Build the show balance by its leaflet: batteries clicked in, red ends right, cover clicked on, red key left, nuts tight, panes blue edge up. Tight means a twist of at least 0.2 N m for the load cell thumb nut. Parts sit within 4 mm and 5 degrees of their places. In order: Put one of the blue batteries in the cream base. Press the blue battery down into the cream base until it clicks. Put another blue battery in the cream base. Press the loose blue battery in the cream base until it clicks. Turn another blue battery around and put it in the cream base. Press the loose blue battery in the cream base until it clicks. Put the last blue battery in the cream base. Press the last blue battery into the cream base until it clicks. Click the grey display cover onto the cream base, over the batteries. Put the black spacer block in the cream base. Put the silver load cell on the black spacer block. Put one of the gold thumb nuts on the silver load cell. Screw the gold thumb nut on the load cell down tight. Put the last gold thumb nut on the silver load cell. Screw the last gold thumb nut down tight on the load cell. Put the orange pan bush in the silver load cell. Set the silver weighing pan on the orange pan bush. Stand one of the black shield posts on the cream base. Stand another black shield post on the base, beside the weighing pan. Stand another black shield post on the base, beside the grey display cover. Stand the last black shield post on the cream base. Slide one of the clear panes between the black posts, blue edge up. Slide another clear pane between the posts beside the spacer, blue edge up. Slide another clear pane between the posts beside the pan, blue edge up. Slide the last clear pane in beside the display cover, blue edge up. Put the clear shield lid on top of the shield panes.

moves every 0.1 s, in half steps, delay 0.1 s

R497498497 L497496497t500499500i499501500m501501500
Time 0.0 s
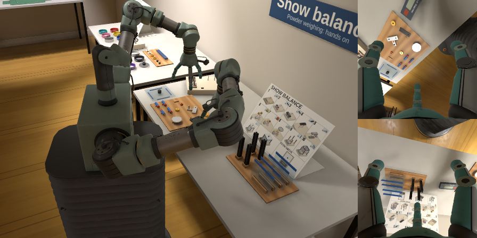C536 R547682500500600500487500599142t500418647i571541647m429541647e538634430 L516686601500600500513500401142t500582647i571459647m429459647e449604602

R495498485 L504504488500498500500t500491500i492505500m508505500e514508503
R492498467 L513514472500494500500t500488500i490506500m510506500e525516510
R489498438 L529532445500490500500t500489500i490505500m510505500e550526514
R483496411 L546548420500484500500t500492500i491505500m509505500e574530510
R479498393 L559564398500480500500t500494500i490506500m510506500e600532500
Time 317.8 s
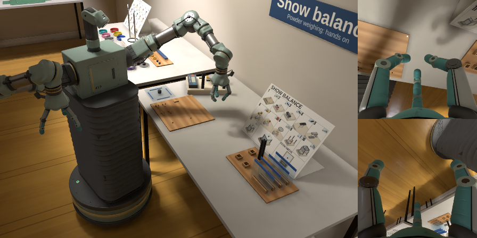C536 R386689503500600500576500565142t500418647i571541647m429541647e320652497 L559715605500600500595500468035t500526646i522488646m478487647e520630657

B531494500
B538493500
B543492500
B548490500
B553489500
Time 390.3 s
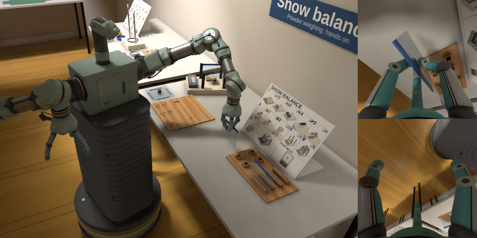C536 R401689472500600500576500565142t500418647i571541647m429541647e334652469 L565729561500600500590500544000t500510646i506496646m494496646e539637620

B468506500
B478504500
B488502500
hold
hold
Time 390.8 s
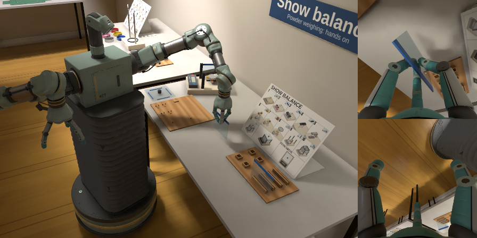C536 R395689483500600500576500565142t500418647i571541647m429541647e329652479 L559729572500600500590500544000t500510646i506496646m494496646e534637629

hold
hold
hold
hold
hold
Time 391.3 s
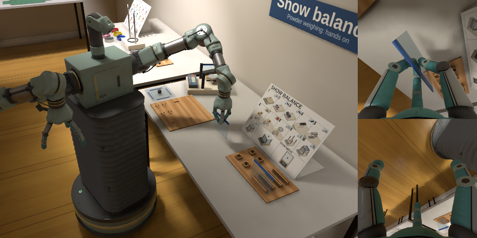C536 R395689483500600500576500565142t500418647i571541647m429541647e328652479 L559729572500600500590500544000t500510646i506496646m494496646e533637630

hold
L499492522500494500500
L500486547500488500500
L499474587500476500500
L502466618500468500500
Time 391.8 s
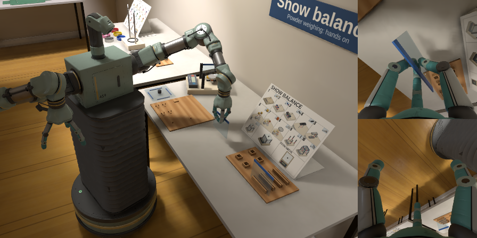C536 R395690483500600500576500565142t500418647i571541647m429541647e328652479 L559728576500600500588500547000t500510646i506496646m494496646e533636636

L504462641500462500500
L503460650500460500500
L501460652500458500500
R498498501 L501460652500458500500
L501460652502458499500
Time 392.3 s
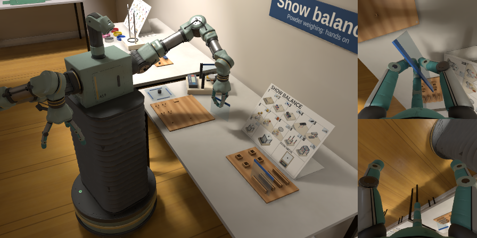C536 R395689483500600500576500565142t500418647i571541647m429541647e329652479 L560720606501600499571501570000t500510646i506496646m494496646e524636666

L502460654503458501500
L502458654503458501500
L503458656503458501500
L501456657503458501500
L502456659502456499500
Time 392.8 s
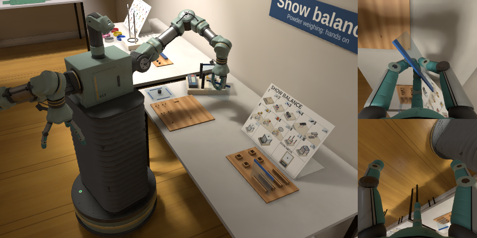C536 R395689483500600500576500565142t500418647i571541647m429541647e329652479 L561712638501600498547501588000t500510646i506496646m494496646e508633685

L501456657502456499500
L503456656502456499500
L503456656502458499500
L503458652500460500500
L501466633500464500500
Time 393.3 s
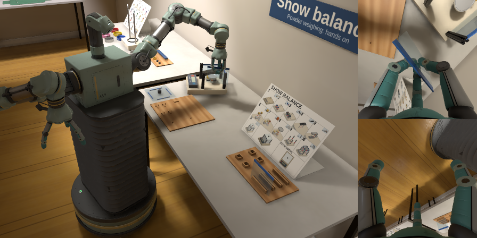C536 R395689483500600500576500565142t500418647i571541647m429541647e329652478 L562704672501600499516501599000t500510646i506496646m494496646e495628693

L499476611501470502500
L499490579503478501500
L499502551502486499500
L499504526502492499500
L498502511
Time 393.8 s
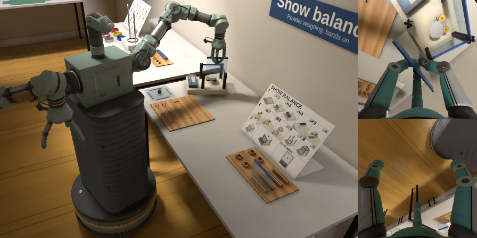C536 R395689483500600500576500565142t500418647i571541647m429541647e329652478 L562701691501600499498501600000t500510646i506496646m494496646e493629695

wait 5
L497496499
hold
hold
L496496499
hold
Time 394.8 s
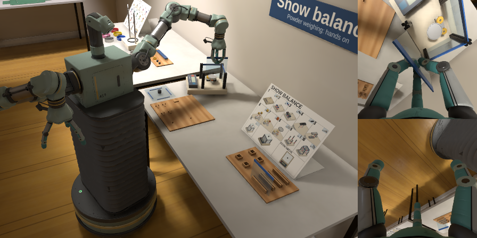C536 R395689483500600500576500565142t500418647i571541647m429541647e329652478 L562701692501600499497501600000t500510646i506496646m494496646e493629695

hold
hold
L492494507
L487492511503498501500
L487492511
hold
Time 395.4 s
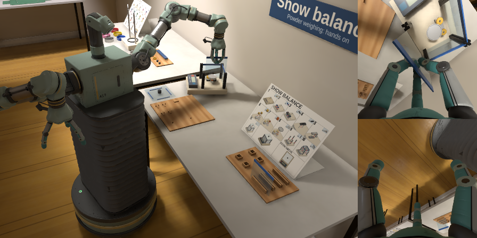C536 R395689483500600500576500565142t500418647i571541647m429541647e329652478 L561701693501600500497500600000t500510646i506496646m494496646e492628695

hold
hold
L498498501
L498500501
L498504501
L498510501
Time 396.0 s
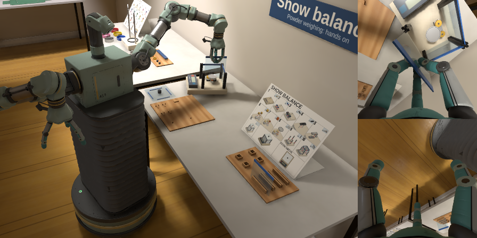C536 R395689483500600500576500565142t500418647i571541647m429541647e329652478 L561701693500600501496499600000t500510646i506496646m494496646e492628695

L498514501
L498514501
L498508501
hold
hold
